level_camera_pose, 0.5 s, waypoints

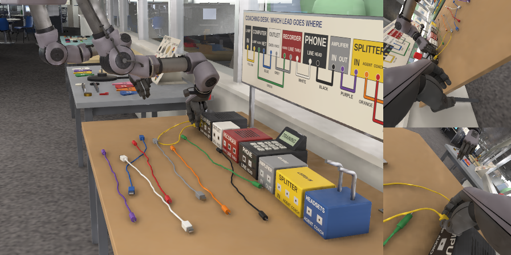R 17 446 1745, 12 99 6, -43 0 90, 9, tips 17 35 124, 22 60 125, 5 58 125, -12 43 56, -28 40 51. L -213 398 2049, 28 94 17, -51 0 86, 29, tips 15 -25 124, 22 -69 125, 5 -69 126, -11 -40 66, -27 -37 59. Base. Camera 1291, 0 26 97, 100 0 0
R504611686512599506457500590009t500500500i500500500m500500500r500500500l500500500 L447599762528594517449500586029t500500500i500500500m500500500r500500500l500500500 B500500500

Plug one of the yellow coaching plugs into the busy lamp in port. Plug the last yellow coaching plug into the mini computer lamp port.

R506611687513599506460500592000t500527488i499484494m500486493 L447599763529594517449500586029
